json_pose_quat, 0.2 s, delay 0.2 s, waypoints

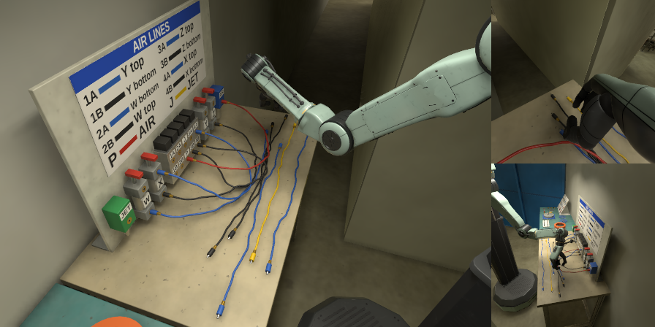R 743 10 138, 44 -3 -90, -27 -96 -10, 10, tips 22 36 128, 24 77 131, 8 52 89, -14 48 79. Base. Camera -136 604 762, 66 -36 -66, -48 -88 0
{"arm": {"position": [0.743, 0.010, 0.138], "rotation": [0.020, -0.963, 0.146, -0.224], "gripper": 0.010, "thumb": [0.022, 0.036, 0.128], "index": [0.024, 0.077, 0.131], "middle": [0.008, 0.052, 0.089], "ring": [-0.014, 0.048, 0.079]}, "base": [0.000, 0.000, 0.000]}

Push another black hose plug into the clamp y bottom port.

{"arm": {"position": [0.746, -0.011, 0.111], "rotation": [0.014, -0.960, 0.158, -0.232], "thumb": [0.021, 0.035, 0.129], "ring": [-0.014, 0.048, 0.080]}}
